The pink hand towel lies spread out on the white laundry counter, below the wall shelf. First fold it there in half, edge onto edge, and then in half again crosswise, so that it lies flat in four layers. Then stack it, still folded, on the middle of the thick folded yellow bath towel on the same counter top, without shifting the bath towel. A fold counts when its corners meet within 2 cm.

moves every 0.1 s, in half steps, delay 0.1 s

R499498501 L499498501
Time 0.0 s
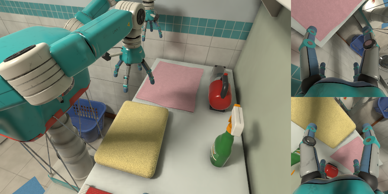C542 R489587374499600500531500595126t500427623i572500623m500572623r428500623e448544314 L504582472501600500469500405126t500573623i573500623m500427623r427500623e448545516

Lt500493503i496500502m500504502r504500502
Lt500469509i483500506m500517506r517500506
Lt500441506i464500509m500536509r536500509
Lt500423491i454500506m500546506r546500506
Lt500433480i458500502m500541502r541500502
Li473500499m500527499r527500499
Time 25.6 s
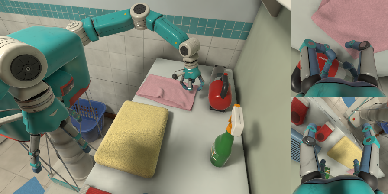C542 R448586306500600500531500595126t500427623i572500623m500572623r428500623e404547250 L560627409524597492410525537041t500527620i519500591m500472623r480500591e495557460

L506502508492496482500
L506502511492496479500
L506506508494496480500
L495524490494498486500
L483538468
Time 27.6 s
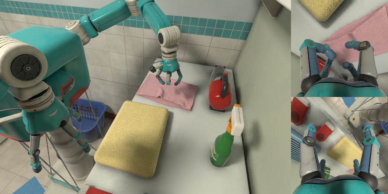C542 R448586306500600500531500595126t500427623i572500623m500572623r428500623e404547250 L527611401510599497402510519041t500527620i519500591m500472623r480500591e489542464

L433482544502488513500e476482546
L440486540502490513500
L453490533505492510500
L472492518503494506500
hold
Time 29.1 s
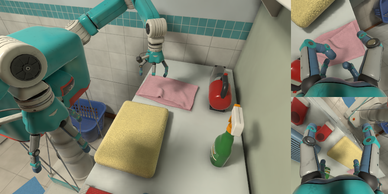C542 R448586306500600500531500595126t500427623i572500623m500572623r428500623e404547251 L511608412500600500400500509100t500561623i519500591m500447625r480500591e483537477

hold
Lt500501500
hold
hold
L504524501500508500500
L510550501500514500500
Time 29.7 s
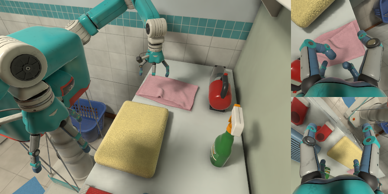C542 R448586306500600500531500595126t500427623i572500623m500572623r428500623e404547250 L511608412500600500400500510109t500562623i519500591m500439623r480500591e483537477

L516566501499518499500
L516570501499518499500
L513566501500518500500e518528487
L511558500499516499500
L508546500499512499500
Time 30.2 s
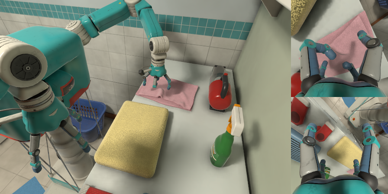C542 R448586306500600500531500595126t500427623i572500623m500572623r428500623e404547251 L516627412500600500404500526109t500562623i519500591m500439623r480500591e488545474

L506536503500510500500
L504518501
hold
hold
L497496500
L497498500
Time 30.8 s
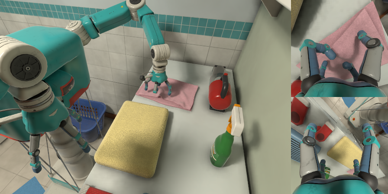C542 R448586306500600500531500595126t500427623i572500623m500572623r428500623e404547250 L517634412500600500405500532109t500562623i519500591m500439623r480500591e490550473

L499506501
L499514501
L499512501
hold
L499498499
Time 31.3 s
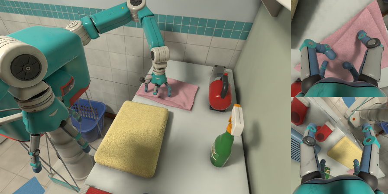C542 R448586306500600500531500595126t500427623i572500623m500572623r428500623e404547250 L517636413500600500405500532109t500562623i519500591m500439623r480500591e490551473

L499498499
L497500500
L499500501
L499500501
hold
L497500500
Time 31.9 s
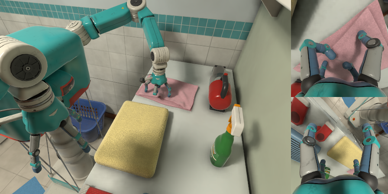C542 R448586306500600500531500595126t500427623i572500623m500572623r428500623e404547250 L517637412500600500405500532109t500562623i519500591m500439623r480500591e490551472

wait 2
L500496500
hold
L500498500
L497500500
L499498501
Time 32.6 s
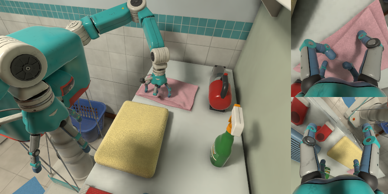C542 R448586306500600500531500595126t500427623i572500623m500572623r428500623e404547250 L517638412500600500405500532109t500562623i519500591m500439623r480500591e491552472

hold
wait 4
L499498499
L499502499
L497504500
L499502501
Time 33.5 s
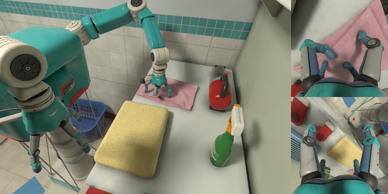C542 R448586306500600500531500595126t500427623i572500623m500572623r428500623e404547250 L517638412500600500405500532109t500562623i519500591m500439623r480500591e491552472

L499500501
L499500501
hold
L499500501
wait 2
Lt500501502
hold
Lt500503501
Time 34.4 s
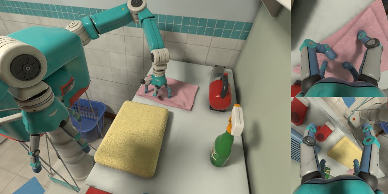C542 R448586306500600500531500595126t500427623i572500623m500572623r428500623e404547250 L517639412500600500405501532110t500562624i519500591m500439623r480500591e491552472

Lt500506499
Lt500508499
hold
L497500500t500507498
Lt500508497
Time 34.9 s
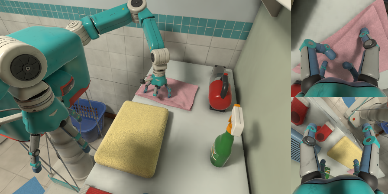C542 R448586306500600500531500595126t500427623i572500623m500572623r428500623e404547250 L517639412500600500405500532117t500569624i519500591m500439623r480500591e491552472

Lt500508497
Lt500506498
Lt500504499
hold
L499494501
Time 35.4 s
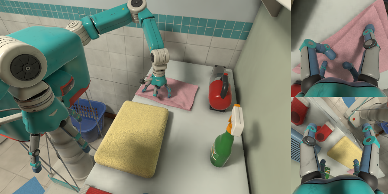C542 R448586306500600500531500595126t500427623i572500623m500572623r428500623e404547250 L517639412501600500405501532126t500579621i519500591m500439623r480500591e491552472

L497474506t500499500
L496454516
L488452539500506500500
L476464560499514499500t500501500
L479482554499512499500
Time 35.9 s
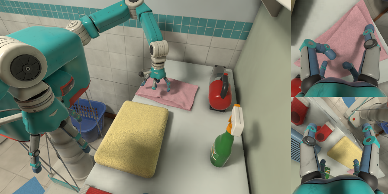C542 R448586306500600500531500595126t500427623i572500623m500572623r428500623e404547250 L515631418501600500406501535126t500578621i519500591m500439623r480500591e488549478

L489494526
L497498506t500499500
hold
hold
L489496520500502500500
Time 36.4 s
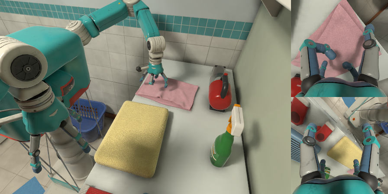C542 R448586306500600500531500595126t500427623i572500623m500572623r428500623e404547250 L513630424501600499408501538126t500578621i519500591m500439623r480500591e484548485

L483494539500506500500t500501500
L482494546499506499500
L483496539500506500500
L489498523t500499500
hold
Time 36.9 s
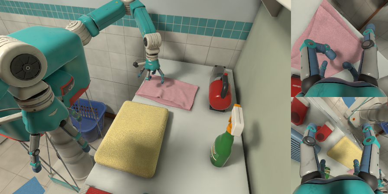C542 R448586306500600500531500595126t500427623i572500623m500572623r428500623e404547250 L510629433501600499409502542126t500579621i519500591m500439623r480500591e479548493

hold
hold
Lt500494501m500508500
Lt500488504m500515502
Lt500475507m500515501
Lt500474505m500514500
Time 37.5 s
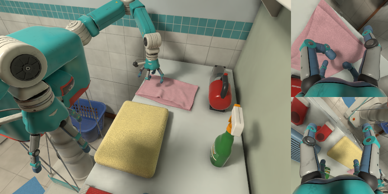C542 R448586306500600500531500595126t500427623i572500623m500572623r428500623e404547250 L509629434501600499410501543114t500572623i519500591m500445623r480500591e478548494

Lt500479502m500514499
Lt500486499m500513499
Lt500488498m500511500
Lt500489497m500510500
Lt500490496
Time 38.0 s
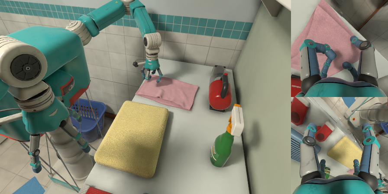C542 R448586306500600500531500595126t500427623i572500623m500572623r428500623e404547250 L510629434501600499410501543067t500544627i519500591m500463623r480500591e478548494

hold
hold
L497506500t500499500m500501500
L497518500501500501500
L499528501502502504500
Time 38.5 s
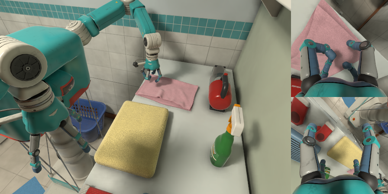C542 R448586306500600500531500595126t500427623i572500623m500572623r428500623e404547250 L509630433501600499410501543047t500532623i519500591m500471623r480500591e478548494

L499532501502502504500
L497526503503500503500t500499500
L497514503t500498499
L499506501t500498499
L500504500t500498499
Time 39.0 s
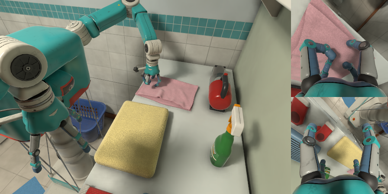C542 R448586306500600500531500595126t500427623i572500623m500572623r428500623e404547250 L509637434498600501410498543046t500531623i519500591m500472623r480500591e481552491

L499504499
L497504500t500499499
L499504501t500499499
L499504501t500498499
hold
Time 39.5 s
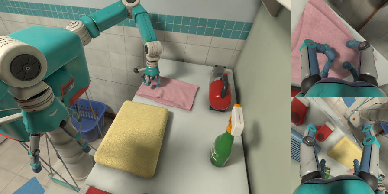C542 R448586306500600500531500595126t500427623i572500623m500572623r428500623e404547250 L509639434498600501410498543043t500529622i519500591m500472623r480500591e482552491

hold
Lt500489499m500507501
Lt500491503m500506501
Lt500491502m500509499
Lt500489500m500510498
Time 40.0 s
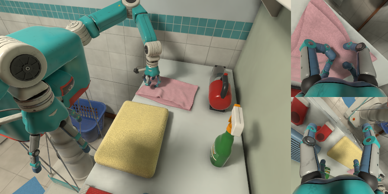C542 R448586306500600500531500595126t500427623i572500623m500572623r428500623e404547250 L510639433499600501410499543032t500521622i519500591m500475623r480500591e482552491

Lt500486497m500510497
Lt500484495m500510498
Lt500487495m500509497
Lm500509497
Lm500510497
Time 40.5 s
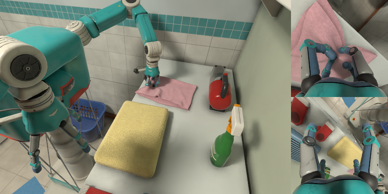C542 R448586306500600500531500595126t500427623i572500623m500572623r428500623e404547250 L509639434499600501410498543008t500505621i519500591m500484622r480500591e482552491

hold
Lm500510496
Lm500511496
L496494502500500500500
L485476508499500499500
L478458512m500511495
L497444503499500499500m500512494
L522438491
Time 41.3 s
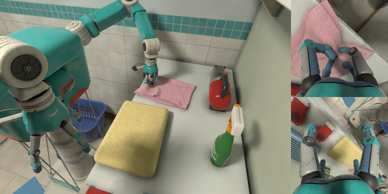C542 R448586306500600500531500595126t500427623i572500623m500572623r428500623e404547250 L508636435499600501410499543006t500505621i519500591m500486623r480500591e479550494

L543442483
L553452479
L559466476
L564478475e526494455
L564498475
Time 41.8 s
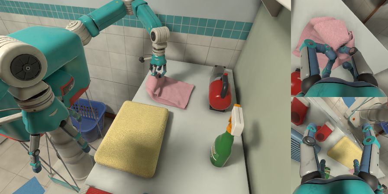C542 R448586306500600500531500595126t500427623i572500623m500572623r428500623e404547250 L517622431499600500410499543006t500505621i519500591m500486622r480500591e481547489

L564512475
L560526477
L553534479
L542534482
L531528488
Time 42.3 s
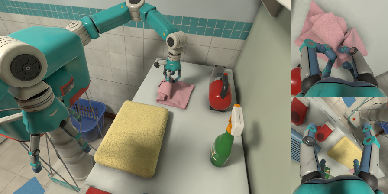C542 R448586306500600500531500595126t500427623i572500623m500572623r428500623e404547251 L534625424499600500410499543006t500505621i519500591m500486622r480500591e489552476

L517516494
hold
hold
hold
hold
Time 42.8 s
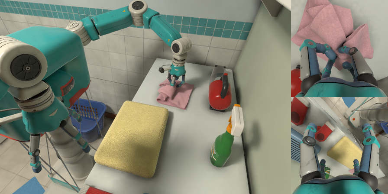C542 R448586306500600500531500595126t500427623i572500623m500572623r428500623e404547251 L540630422499600500410499543006t500505621i519500591m500486622r480500591e492556472

L510500495
L522502488499500499500
L522504485
L519504488
L511500494
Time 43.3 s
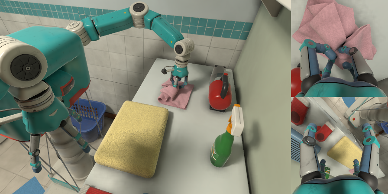C542 R448586306500600500531500595126t500427623i572500623m500572623r428500623e404547250 L544631420500600499410500543006t500505621i519500591m500486622r480500591e493558468

L501498499
hold
hold
hold
Lt500505500m500495500
Lt500511502m500493500
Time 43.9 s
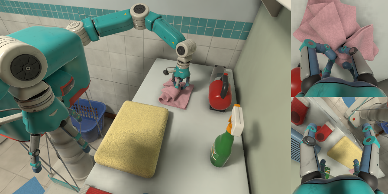C542 R448586306500600500531500595126t500427623i572500623m500572623r428500623e404547250 L545632419500600499410500543006t500505621i519500591m500486622r480500591e494559467

Lt500511501m500493500
Lt500511501m500491501
Lt500511500m500490501
Lt500511500m500490501
Lt500510499m500490501
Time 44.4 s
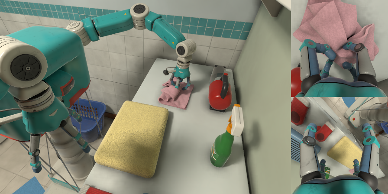C542 R448586306500600500531500595126t500427623i572500623m500572623r428500623e404547250 L545632419500600499410500543034t500522622i519500591m500474623r480500591e494559467

Lt500511499m500490501
Lt500512499m500490500
Lt500512500m500490500
Lm500490499
Lm500492499
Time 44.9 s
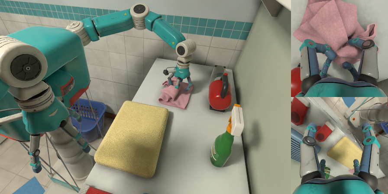C542 R448586306500600500531500595126t500427623i572500623m500572623r428500623e404547250 L545632419500600499410500543062t500537621i519500591m500462624r480500591e494559467

Lt500503500
Lt500504501
L500492500t500505502
L500466500501500499500
L499440499501498499500
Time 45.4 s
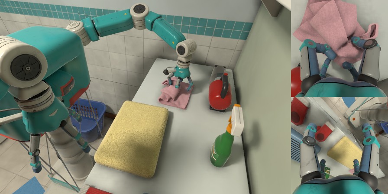C542 R448586306500600500531500595126t500427623i572500623m500572623r428500623e404547250 L546631419500600500410500543078t500545623i519500591m500454623r480500591e494559467

L492444500499490499500
L487464505499478499500e489472512
L487480507499470499500
L490488505496468499500
L492494503496472499500
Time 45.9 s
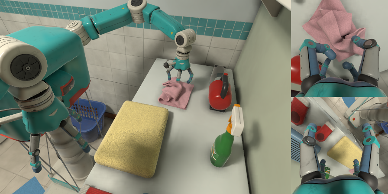C542 R448586306500600500531500595126t500427623i572500623m500572623r428500623e404547251 L544621419501600499404502527079t500546624i519500591m500454623r480500591e492552469

hold
hold
L496496502499490499500
L493496502497478500500
L490496505496470499500
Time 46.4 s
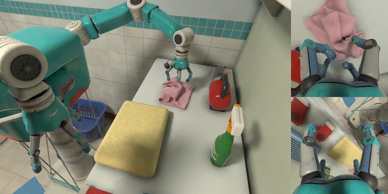C542 R448586306500600500531500595126t500427623i572500623m500572623r428500623e404547250 L543620420503600497401503512079t500546624i519500591m500454623r480500591e491551471

L490496505496466499500
L489496506496466499500
L487496505496466499500
L487496505496466499500
L487496507496464499500
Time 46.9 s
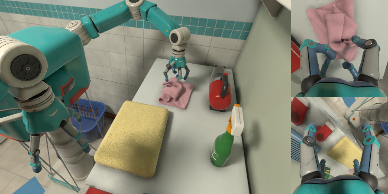C542 R448586306500600500531500595126t500427623i572500623m500572623r428500623e404547250 L540620421505600494402504480079t500546624i519500591m500454623r480500591e489549475

L487498507497464497500
L486498506497466497500
L486498506496466499500e490486510
L486498506496466499500
L485498505496466499500
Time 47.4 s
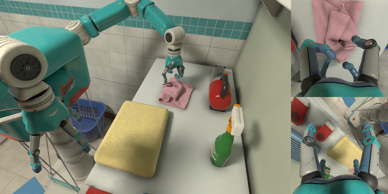C542 R448586306500600500531500595126t500427623i572500623m500572623r428500623e404547250 L537620422509599493414504449079t500546624i519500591m500454623r480500591e486547479

L485500508496464499500
L486500506496464499500
L486498506497466497500
L485500508497466497500
L485500508496466499500
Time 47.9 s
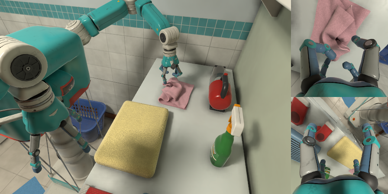C542 R448586306500600500531500595126t500427623i572500623m500572623r428500623e404547250 L534621424513599492433503426079t500546624i519500591m500454623r480500591e484544482

L486500506496466499500
L486500506496466499500
L490498505499480499500
L496498502500494500500
L497498500
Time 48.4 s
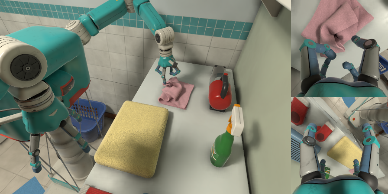C542 R448586306500600500531500595126t500427623i572500623m500572623r428500623e404547250 L531621425516598493457501410079t500546624i519500591m500454623r480500591e482543484

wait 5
L497496500
hold
hold
L499498501
L484500499494494500500e493494507
L459504497486486503500e482494525
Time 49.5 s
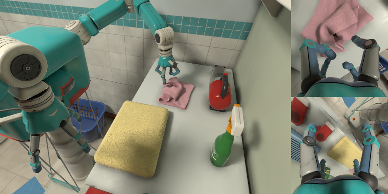C542 R448586306500600500531500595126t500427623i572500623m500572623r428500623e404547250 L530621425516598493457501410079t500546624i519500591m500454623r480500591e482543484

L443510496479480505500
L446518496475476506500
L462524497473476502500
L482532499473478497500
L504532501477484495500
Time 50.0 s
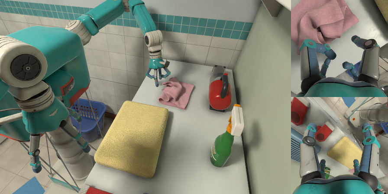C542 R448586306500600500531500595126t500427623i572500623m500572623r428500623e404547250 L519627424517595475477479405079t500546624i519500591m500454623r480500591e477544493

L531524502486490498500
L554508501493496499500
L562494501
L564488502499500499500
L565488504
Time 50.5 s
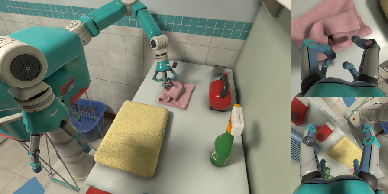C542 R448586306500600500531500595126t500427623i572500623m500572623r428500623e404547250 L531630424520592467482470406079t500546624i519500591m500454623r480500591e479549494

L567490502e522506471
L567492502e525510468
L565492501
L565496504
L567498502
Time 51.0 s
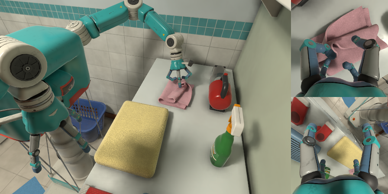C542 R448586306500600500531500595126t500427623i572500623m500572623r428500623e404547250 L549629424520592467482470406079t500546624i519500591m500454623r480500591e485553486

L567498502
L564492502501500499500
L561484502503500500500
L540470499507504501500
L504452493513510501500
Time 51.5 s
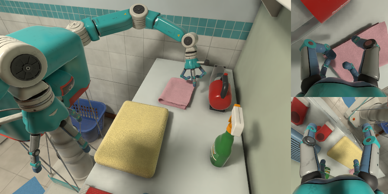C542 R448586306500600500531500595126t500427623i572500623m500572623r428500623e404547250 L566627425519593468482471406079t500546624i519500591m500454623r480500591e492561475

L474448489517518502500
L457458490517524502500
L452472490516528504500
L443480490517530505500
L436484489517530505500
